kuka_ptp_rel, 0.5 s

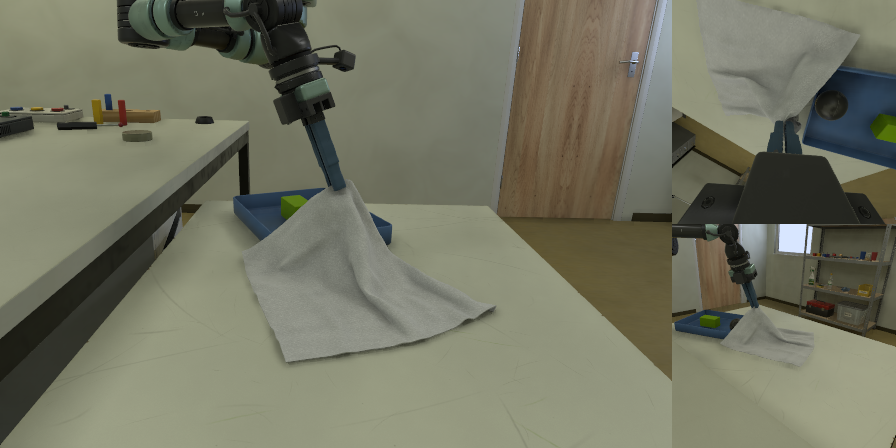R joints 49 96 -87 105 105 -72 118, 487 116 848, 7 36 -93, -88 -42 -23, 3. Torso joints 412. Camera 1189 103 1019, -95 2 -32, 1 100 2

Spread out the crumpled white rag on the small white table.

PTP_REL {A1 12.19, A2 -9.94, A3 -0.01, A4 9.24, A5 -7.03, A6 16.37, A7 -3.76}
GRIP(5.8)
SET_torso({t1 -2.2})
